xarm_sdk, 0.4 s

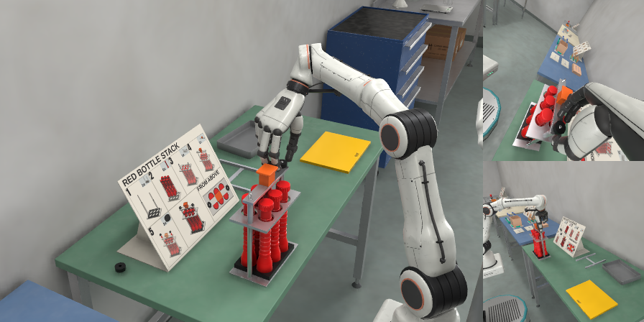R 551 -169 295, 2 -1 -100, 20 98 0, 41, tips 22 35 176, 34 97 178, 9 98 178, -14 57 94, -30 56 84. Base. Camera -76 1024 1052, 47 -73 -49, -84 -54 0
arm.set_servo_cartesian([550.5, -168.5, 295.2, -179.8, 1.0, 168.4])
arm.set_gripper_position(253)
arm.move_thumb(21.7, 35.5, 176.5)
arm.move_index(33.6, 97.1, 177.9)
arm.move_middle(8.7, 97.5, 178.1)
arm.move_ring(-13.7, 57.2, 93.6)
arm.move_little(-30.4, 55.8, 84.1)
base.move(0.0, 0.0, 0.0)

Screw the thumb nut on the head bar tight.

arm.set_servo_cartesian([551.0, -168.1, 293.0, -180.1, -0.2, 173.0])
arm.set_gripper_position(252)
arm.move_thumb(22.2, 35.5, 176.5)
arm.move_ring(-13.7, 56.7, 93.1)
arm.move_little(-30.2, 55.8, 84.2)
base.move(0.0, 0.1, 0.0)
